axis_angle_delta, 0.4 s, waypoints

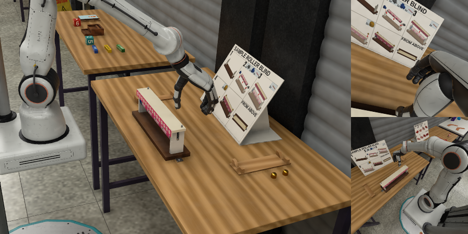R 579 -109 168, -7 13 -99, 97 -24 -10, 76, tips 21 18 177, 30 115 178, 6 115 178, -18 116 172, -39 119 155. Base. Camera -97 -1379 879, 38 79 -47, 91 -41 5

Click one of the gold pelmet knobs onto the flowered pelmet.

position: 6.5 -11.2 -3.4; rotation: -0.14 0.28 -0.95 16.3; gripper: 7.6; thumb: 0.0 -0.1 -0.1; index: 0.0 0.0 0.0; middle: 0.0 0.0 0.0; ring: 0.0 0.0 0.0; little: 0.0 0.0 0.0
base: 0.0 0.0 0.0
